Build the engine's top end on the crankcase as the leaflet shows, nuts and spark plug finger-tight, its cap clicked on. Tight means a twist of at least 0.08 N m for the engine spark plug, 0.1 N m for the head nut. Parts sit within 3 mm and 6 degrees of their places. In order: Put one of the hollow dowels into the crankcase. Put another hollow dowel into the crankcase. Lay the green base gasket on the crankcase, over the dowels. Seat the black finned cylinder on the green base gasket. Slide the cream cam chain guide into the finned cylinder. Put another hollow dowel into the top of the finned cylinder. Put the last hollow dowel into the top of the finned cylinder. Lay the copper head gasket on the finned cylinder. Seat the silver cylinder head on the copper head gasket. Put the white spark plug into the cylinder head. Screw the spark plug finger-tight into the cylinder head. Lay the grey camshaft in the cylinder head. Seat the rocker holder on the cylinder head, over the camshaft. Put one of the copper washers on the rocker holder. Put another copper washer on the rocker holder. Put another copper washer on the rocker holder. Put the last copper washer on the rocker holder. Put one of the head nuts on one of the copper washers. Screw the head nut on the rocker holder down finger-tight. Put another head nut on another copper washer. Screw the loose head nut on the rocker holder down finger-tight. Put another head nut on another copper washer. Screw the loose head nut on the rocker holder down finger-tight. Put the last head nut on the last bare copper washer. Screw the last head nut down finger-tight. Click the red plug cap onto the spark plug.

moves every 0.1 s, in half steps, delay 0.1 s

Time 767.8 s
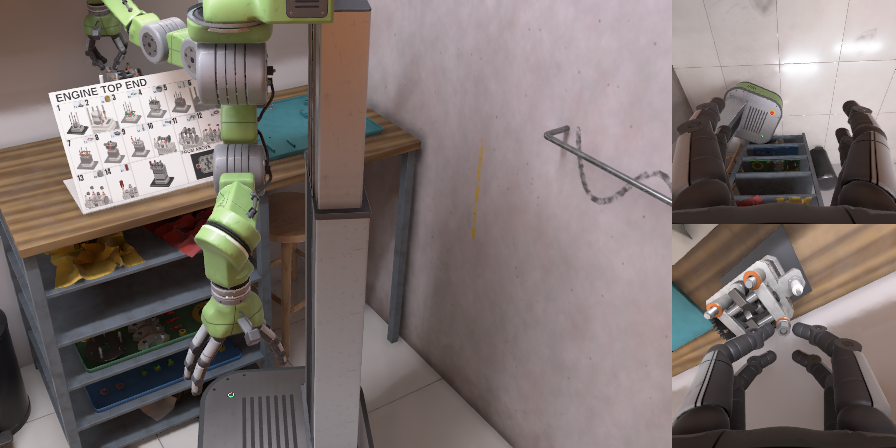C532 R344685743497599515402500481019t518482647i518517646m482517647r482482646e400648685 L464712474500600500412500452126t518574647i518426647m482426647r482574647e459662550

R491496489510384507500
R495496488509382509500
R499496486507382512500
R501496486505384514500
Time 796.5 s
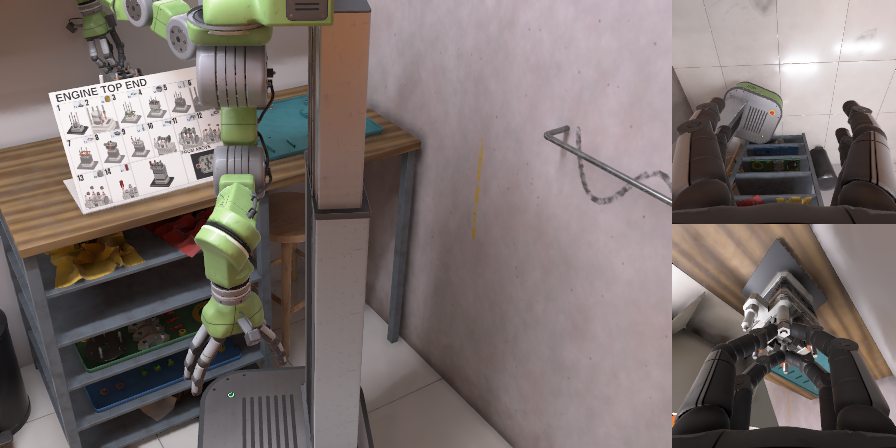C532 R349686739525597496517500599011t518487646i518514646m482508645r482493645e391628690 L464712474500600500412500452126t518574647i518426647m482426647r482574647e459663549

Ri500506501m500508502
Rt500499501i500501501r500495501
R504498500500474504500
R504500506499430510500
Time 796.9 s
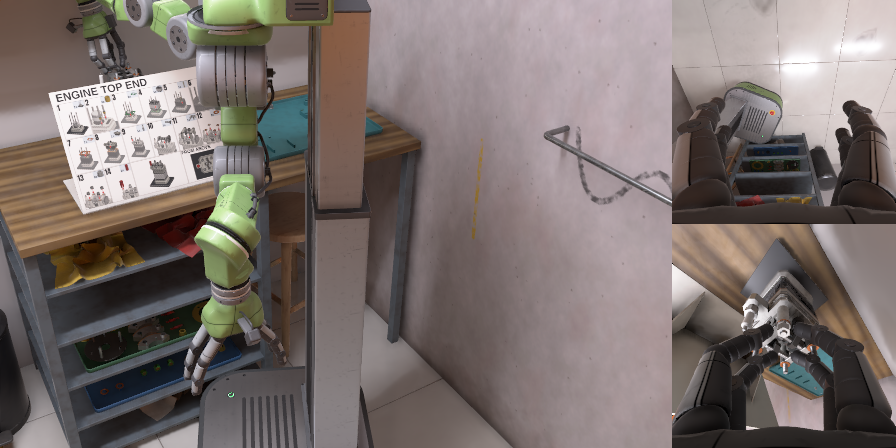C532 R349686739525597495517500599022t518481646i518519646m482516646r482484646e391628690 L464712474500600500412500452126t518574647i518426647m482426647r482574647e459663549

R503500510499398512500m500501500
R501498512497388512500
R499498512495388510500
R495500510496386506500
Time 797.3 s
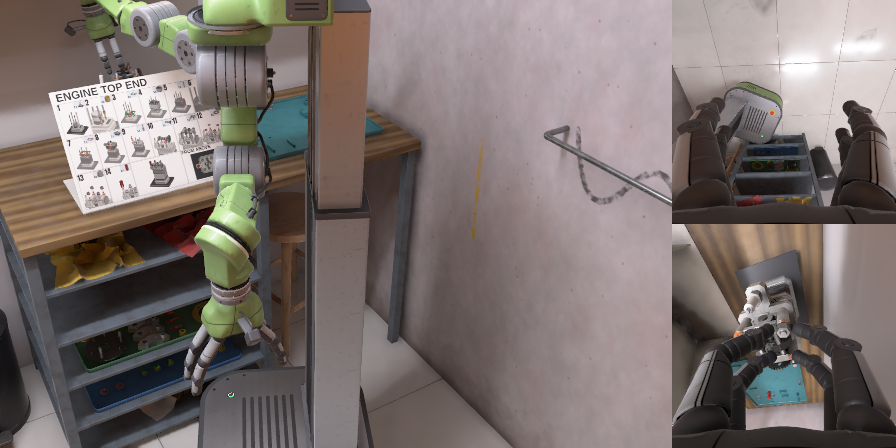C532 R349686741516598508455500589020t518482647i518518647m482517647r482483646e396641686 L464712474500600500412500452126t518574647i518426647m482426647r482574647e459663549

R492500507498386502500
R488500505498386500500
R488498501500386500500
R488498497504386500500
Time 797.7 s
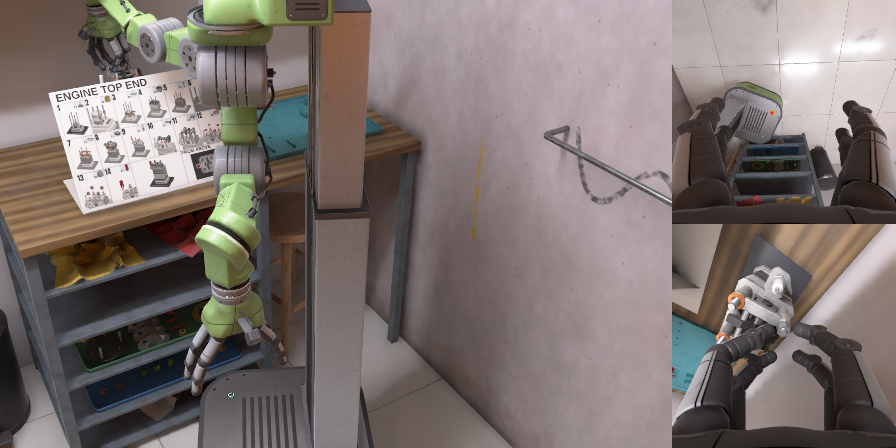C532 R346686743504599514404500527020t518482647i518518647m482518647r482483646e398649686 L464712474500600500412500452126t518574647i518426647m482426647r482574647e459663549

R488498495506386502500
R491498491508386502500
R493498490510386507500
R495496488509386511500
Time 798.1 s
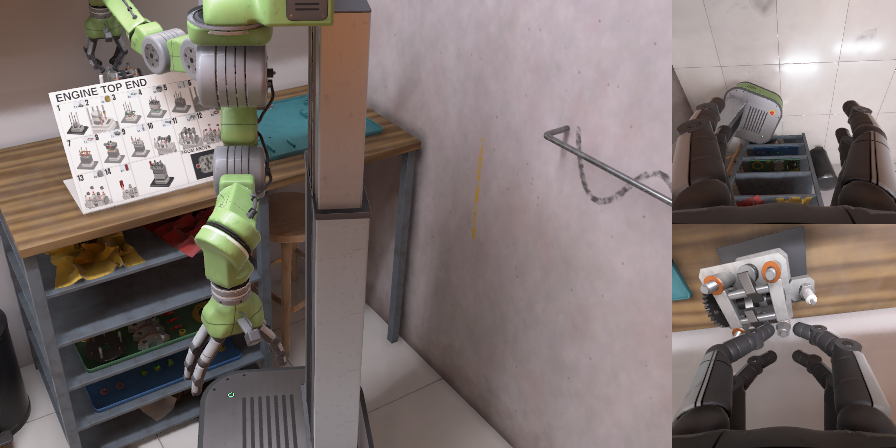C532 R343686743490598515416500446020t518482647i518518647m482518647r482483646e401656685 L464712474500600500412500452126t518574647i518426647m482426647r482574647e459663549

R497496486507386512500
R501494486505386514500
R503498486503386514500
R507496488499386514500
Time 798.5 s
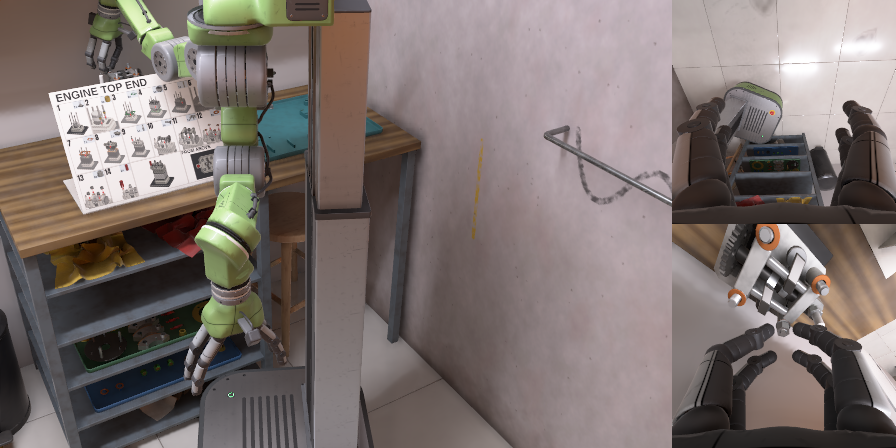C532 R341686740472596504483500401020t518482647i518518647m482518647r482483646e405660687 L464712474500600500412500452126t518574647i518426647m482426647r482574647e459663549

R509496489497386512500
R512496493495386510500i500498499
R514498497496410506500
R516498503500456502500i500498499
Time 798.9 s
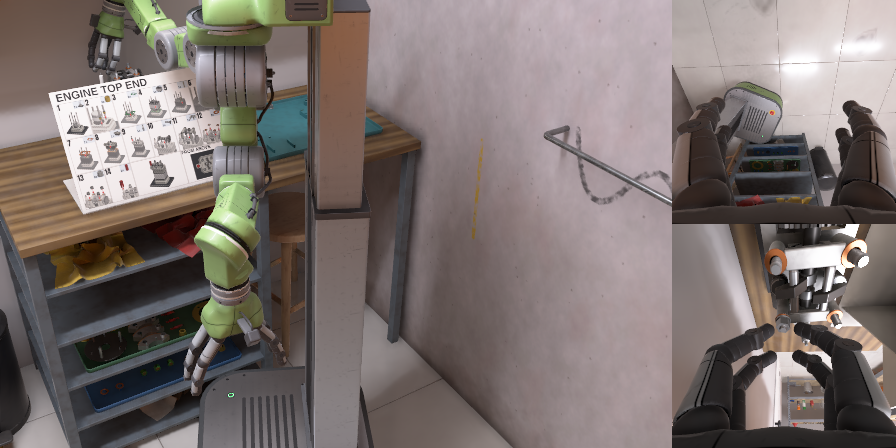C532 R341685736471593477562500422021t518482647i518519647m482518647r482483646e405654694 L464712474500600500412500452126t518574647i518426647m482426647r482574647e460663549

R516500507502488498500i500498499
R508500502i500499500
hold
Rt500505500i500496500m500495500r500504500
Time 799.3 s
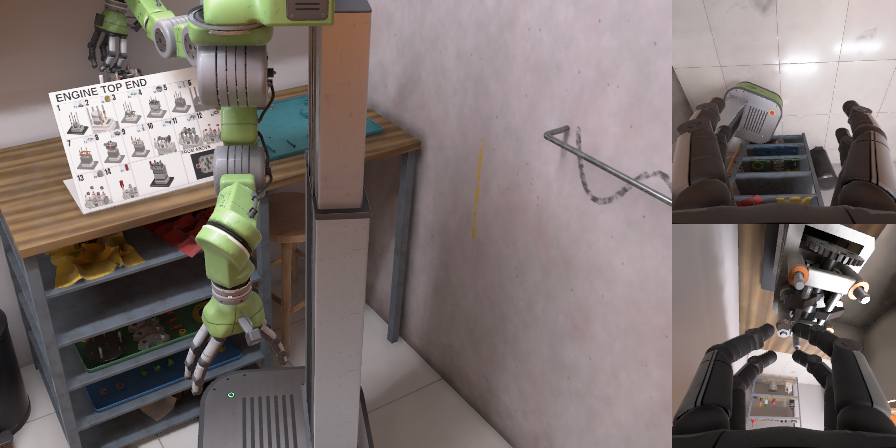C532 R343685737475592471576500435019t518482647i518517646m482518647r482483646e404650697 L464711474500600500412500452126t518574647i518426647m482426647r482574647e459663549

hold
Rt500505500m500495500r500505500
Rt500505500i500496501m500495500r500505500
Rt501500500i500501501m500495500r500505500
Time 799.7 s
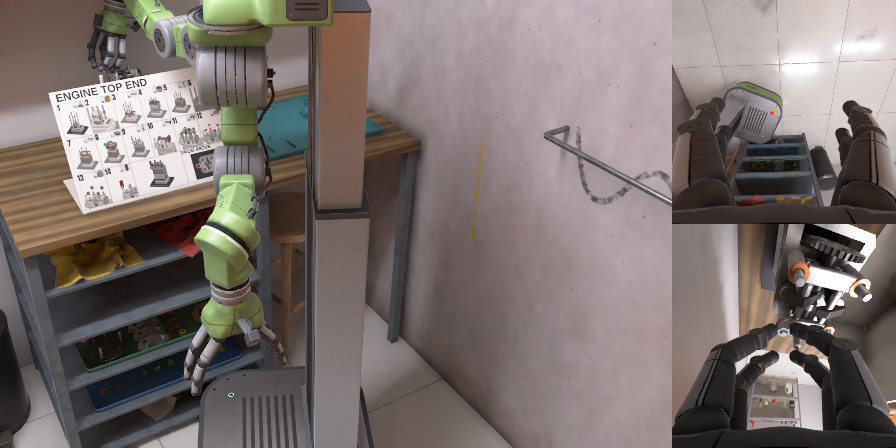C532 R343685736476593472576500435011t518487647i518514646m482513647r482486646e404650697 L464712474500600500412500452126t518574647i518426647m482426647r482574647e460663549

Rm500495500r500505500
Rm500495500r500505500
Rm500495500r500505500
Rt500507498i500492497m500493497r500507497
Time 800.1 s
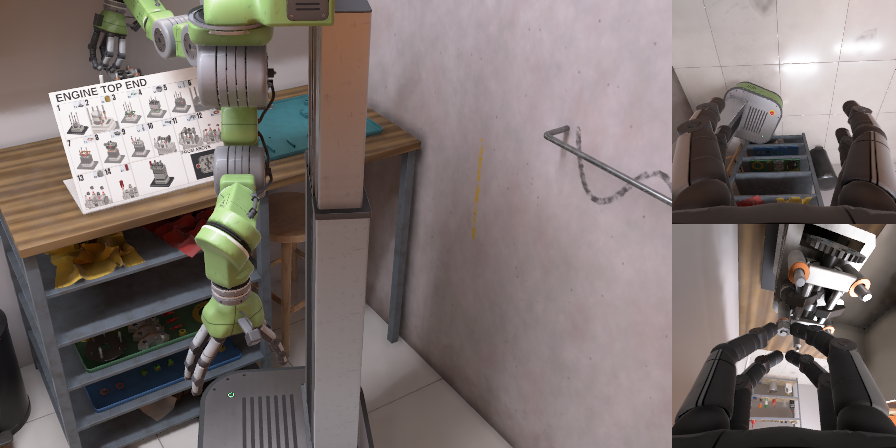C532 R343685737475593471576500435012t519486647i518514647m482508647r482492647e404650697 L464712474500600500412500452126t518574647i518426647m482426647r482574647e459663549

Rt500518492i500476489m500478487r500522487
Rt499527485i500463477m500466475r500534475
Rt499527484i500464477m500466475
R502498498500514500500t500520489i500472484m500474483r500525484
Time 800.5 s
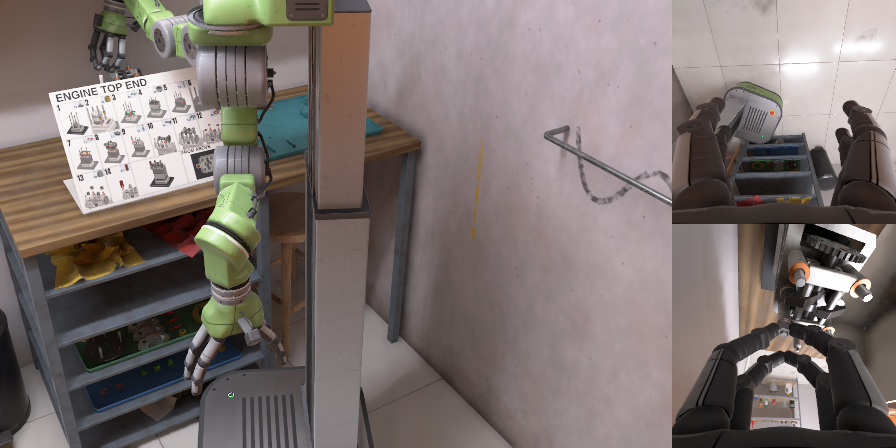C532 R343686737476593471576500435007t518489646i518512646m482505645r482495645e404650697 L464712474500600500412500452126t518574647i518426647m482426647r482574647e459663549

R500498500502542498500t500513494i500481491m500483491r500516491
R498498502502562496500i500482492m500484491
R498498502504568496500t500516492i500477489m500480488r500520488
R498498502504568494500t501519490i500474486m500476485r500524485
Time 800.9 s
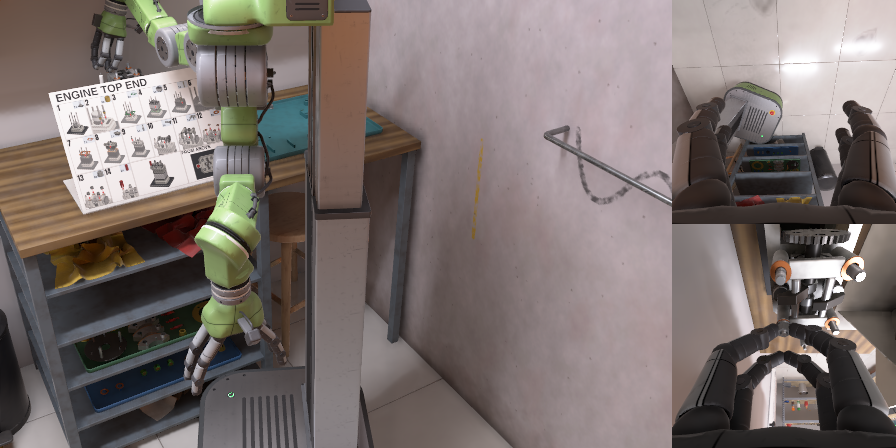C532 R342686737470594481552500415007t518489646i518512646m482505645r482495645e406654694 L464712474500600500412500452126t518574647i518426647m482426647r482574647e460663549

R498498504502568494500t501516492i500478489m500479488r500520489
R500498504500568494500t501513494i499482492m500484491r500516492
R500498504500568492500t500515493i500478489m500481489r500519490
R500500504500566492500t500517491i500475487m500476486r500523486
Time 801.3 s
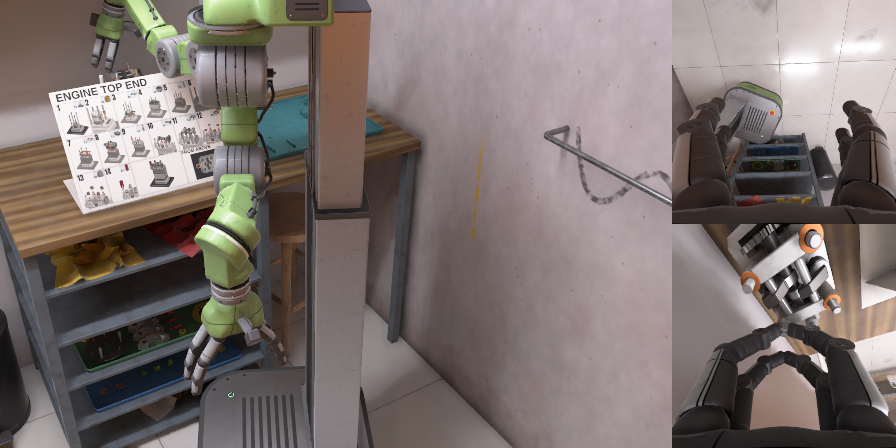C532 R342685739469595499504500400002t519491645i518509645m482504644r482496645e407659688 L464712474500600500412500452126t518574647i518426647m482426647r482574647e460663549

R502502506498566492500t500520489i500473484m500473483r500527483
R502502506497568492500t500522487i500469481m500470480r500530480
R502502506497568492500t500525485i500466478m500466476r500533476
R504502506497568492500t500526484i500464476m500465474r500535474
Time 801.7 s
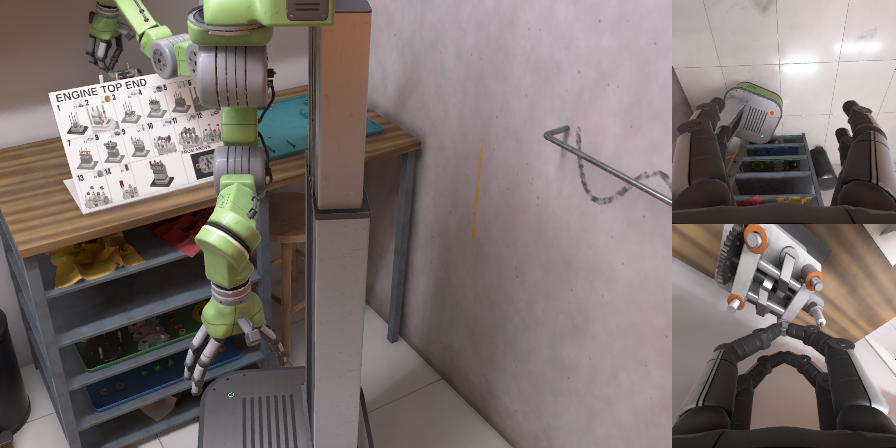C532 R342686741478597510456500410003t518491645i518510645m482504645r482495645e405658685 L464712474500600500412500452126t518574647i518426647m482426647r482574647e460663549

R506502506496568494500
R506502506494568496500
R506502504494568496500
R508502504494568498500
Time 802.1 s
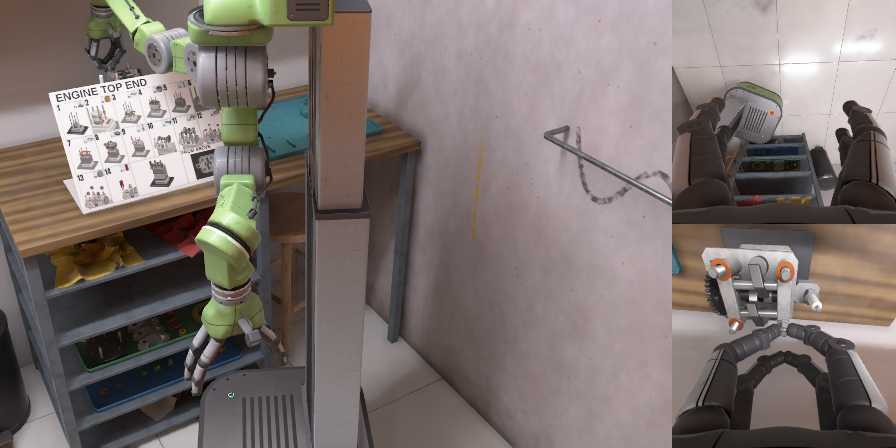C532 R343686743489598515418500442004t518490646i518510645m482505645r482495645e402655684 L464712474500600500412500452126t518574647i518426647m482426647r482574647e460663549

R510500505496568498500
R510500503496568500500
R510502503496568500500
R508500500498554500500
